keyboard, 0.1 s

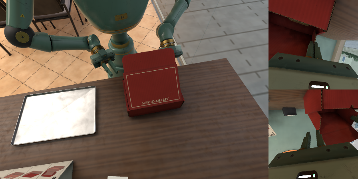R -125 526 402, 57 14 -81, 80 14 59, 19. L 164 553 414, 18 42 -89, 97 7 22, 2. Base. Camera 1482, -4 86 50, 100 5 0

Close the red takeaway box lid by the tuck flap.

R> a2 r2 k2 q3 j1 L> z2
